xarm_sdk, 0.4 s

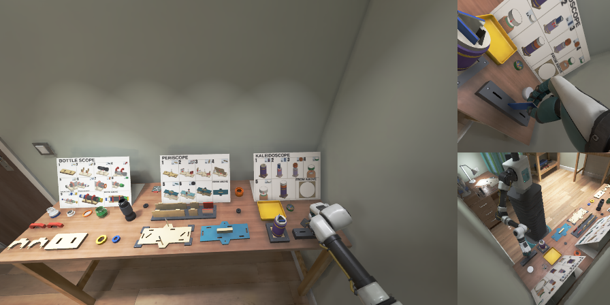R 430 -508 914, -5 -34 -94, 99 -14 0, 4, tips 15 37 124, 24 56 125, 6 57 125, -10 40 66, -21 39 59. Base. Camera 79 -21 1573, 83 -15 -54, -18 -98 0
arm.set_servo_cartesian([430.5, -508.4, 913.8, 179.9, 20.0, 82.0])
arm.set_gripper_position(39)
arm.move_thumb(15.3, 37.2, 124.2)
arm.move_index(23.6, 56.1, 125.4)
arm.move_middle(5.8, 57.0, 125.0)
arm.move_ring(-9.7, 40.3, 65.9)
arm.move_little(-21.3, 39.1, 59.5)
base.move(0.0, 0.0, 0.0)

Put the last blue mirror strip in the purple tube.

arm.set_servo_cartesian([430.8, -508.4, 926.0, 179.9, 20.0, 82.0])
arm.set_gripper_position(0)
arm.move_thumb(15.7, 41.5, 123.3)
arm.move_index(23.7, 52.2, 125.6)
arm.move_middle(5.8, 51.6, 125.1)
arm.move_ring(-9.7, 40.4, 65.7)
arm.move_little(-20.7, 39.0, 59.8)
